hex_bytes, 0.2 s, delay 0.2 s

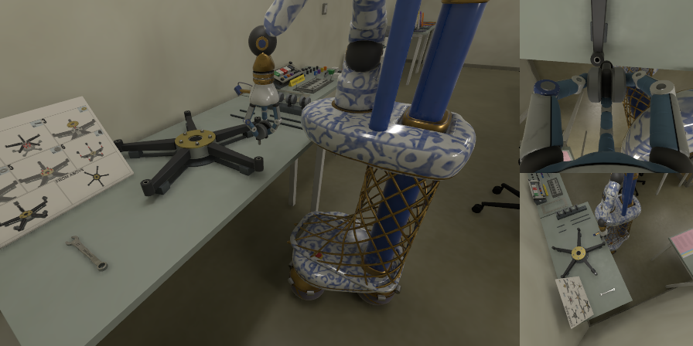R 3 346 746, 0 100 1, 87 0 49, 35, tips 0 -31 145, 27 16 145, -11 7 144. Base. Camera 1296, -2 56 83, 100 3 0

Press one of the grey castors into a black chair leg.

7F17F785880C802817DC4800800800800800800800800800800800800
